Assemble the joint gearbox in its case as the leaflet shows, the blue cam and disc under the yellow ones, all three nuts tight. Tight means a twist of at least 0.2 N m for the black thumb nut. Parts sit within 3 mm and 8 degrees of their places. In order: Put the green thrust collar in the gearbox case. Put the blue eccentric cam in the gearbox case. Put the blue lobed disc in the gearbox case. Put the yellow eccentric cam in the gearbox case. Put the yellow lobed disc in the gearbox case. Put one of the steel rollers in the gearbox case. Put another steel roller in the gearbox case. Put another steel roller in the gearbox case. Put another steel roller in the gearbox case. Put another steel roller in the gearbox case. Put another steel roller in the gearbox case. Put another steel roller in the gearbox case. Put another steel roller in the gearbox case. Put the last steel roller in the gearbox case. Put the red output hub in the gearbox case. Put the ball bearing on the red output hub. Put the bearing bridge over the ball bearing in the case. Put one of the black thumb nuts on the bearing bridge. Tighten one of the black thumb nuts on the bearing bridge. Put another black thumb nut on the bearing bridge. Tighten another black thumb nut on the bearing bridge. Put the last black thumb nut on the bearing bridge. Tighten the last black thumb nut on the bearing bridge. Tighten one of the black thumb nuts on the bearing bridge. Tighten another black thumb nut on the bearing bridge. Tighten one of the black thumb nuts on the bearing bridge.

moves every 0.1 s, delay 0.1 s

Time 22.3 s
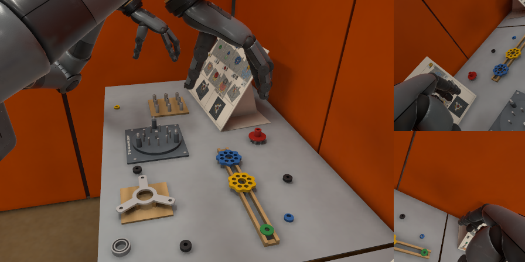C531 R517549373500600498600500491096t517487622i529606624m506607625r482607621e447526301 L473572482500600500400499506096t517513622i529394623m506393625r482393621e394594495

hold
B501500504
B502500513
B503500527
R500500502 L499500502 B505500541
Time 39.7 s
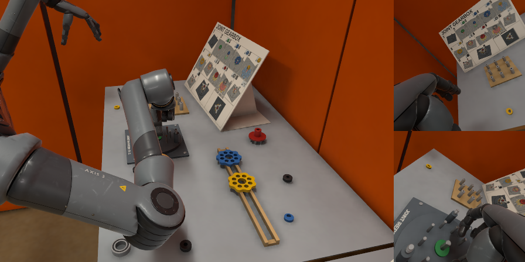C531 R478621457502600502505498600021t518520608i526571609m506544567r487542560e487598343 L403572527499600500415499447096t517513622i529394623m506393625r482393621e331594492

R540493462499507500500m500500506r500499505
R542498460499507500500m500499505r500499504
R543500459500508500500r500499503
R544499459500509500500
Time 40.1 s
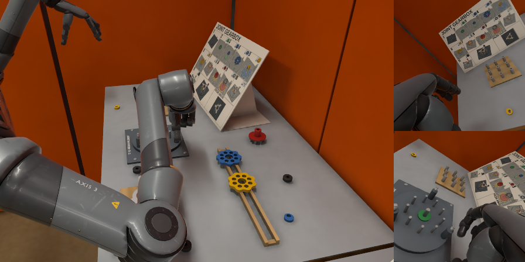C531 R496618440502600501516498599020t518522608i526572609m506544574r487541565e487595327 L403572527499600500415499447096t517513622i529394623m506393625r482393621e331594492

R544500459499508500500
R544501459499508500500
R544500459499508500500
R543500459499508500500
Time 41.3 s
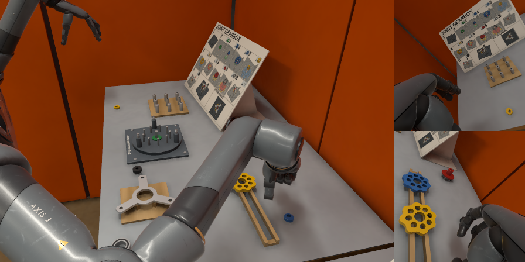C531 R553625388501600499551500586020t518522608i526572609m506543574r487540566e480587303 L403572527499600500415499447096t517513622i529394623m506393625r482393621e331594492

R516523485500503499500
R508515493
R502507497
R500502499
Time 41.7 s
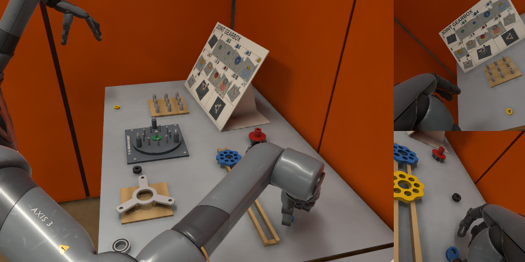C531 R559634382502600499554500584020t518522608i526572609m506543574r487540566e479589303 L403572527499600500415499447096t517513622i529394623m506393625r482393621e331594492

hold
hold
R499504500
R499507499499499501500
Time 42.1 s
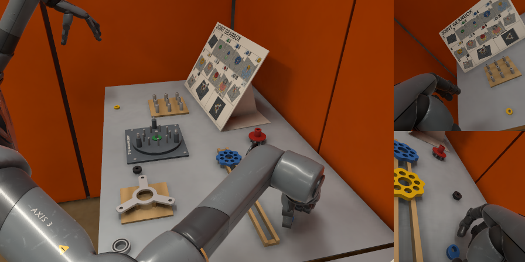C531 R559635382502600499554500584020t518522608i526572609m506543574r487540566e479589303 L403572527499600500415499447096t517513622i529394623m506393625r482393621e331594492

R499509499
R500508499
R500506499
hold
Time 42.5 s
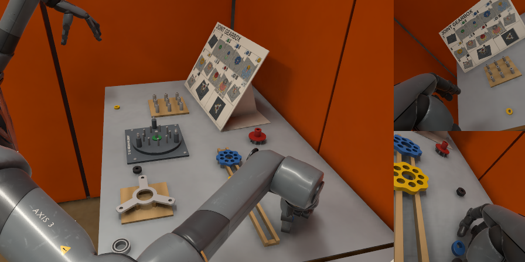C531 R559638382501600498553501585020t518522608i526571609m506543574r487540566e479590304 L403572527499600500415499447096t517513622i529394623m506393625r482393621e331594492

R500501500
hold
Rt500502500i500497500
Rt500505500i500495500
hold
Ri500495500
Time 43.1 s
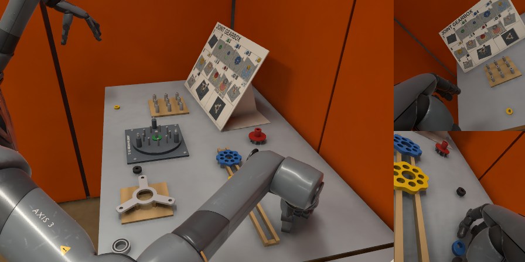C531 R559638382501600498553501585014t518525608i526567609m506543574r487540566e479590304 L403572527499600500415499447096t517513622i529394623m506393625r482393621e331594492

Ri500495500
Rt500501500i500495500
Rt500502500i500495500
Rt500503500i500495500
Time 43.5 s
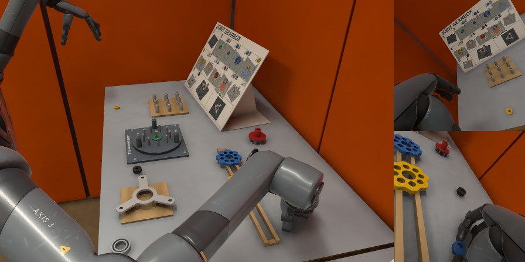C531 R559638382501600498553501585010t518527608i525562609m506543574r487540566e479590304 L403572527499600500415499447096t517513622i529394623m506393625r482393621e331594492

Rt500501499i500499499
Rt500503498i500498498m500500498r500500498
Rt501504498i500497498m500500497r500500497
Rm500500497
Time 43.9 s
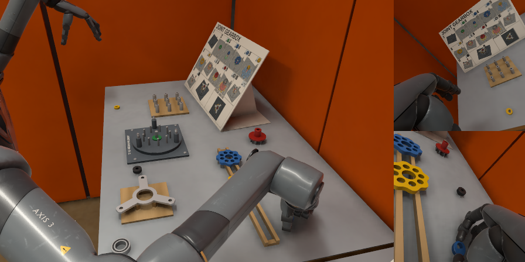C531 R559638382501600498553501585008t517528607i525561608m506544573r487540564e479590304 L403572527499600500415499447096t517513622i529394623m506393625r482393621e331594492

Rt501504499i500494498m500500497r500500497
Rt500504499m500500497r500500497
Rm500500497
Rm500500497r500500497
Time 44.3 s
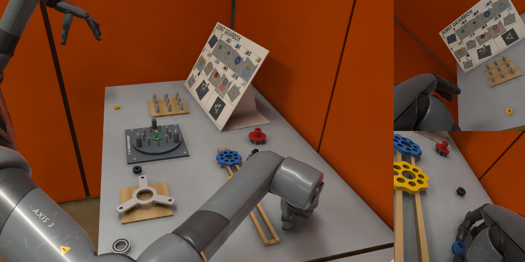C531 R559638382501600498553501585008t517529607i525561609m506544569r487540561e479590304 L403572527499600500415499447096t517513622i529394623m506393625r482393621e331594492

hold
R500500500m500500497r500501497
R500497500
R498492502
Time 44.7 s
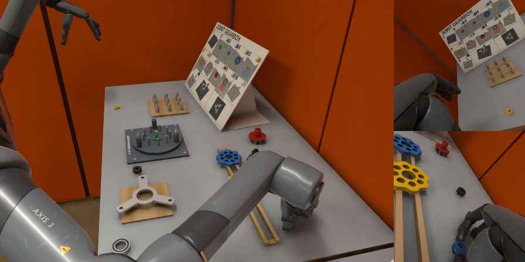C531 R559638382501600498553501585008t517529607i525561609m506544566r487541558e479590304 L403572527499600500415499447096t517513622i529394623m506393625r482393621e331594492

R492484507500499500500m500501498r500501499
R485478513
R476472522500499500500
R467470531500498500500e503492499
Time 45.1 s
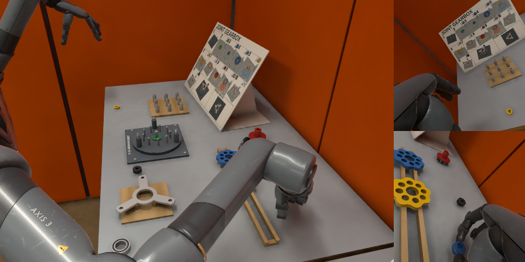C531 R554630386501600498552501585008t517529607i525561609m506545564r487542557e479589303 L403572527499600500415499447096t517513622i529394623m506393625r482393621e331594492

R461474537500498500500e504494502
R457480540500498501500
R456488542500498501500
R455495542500498500500
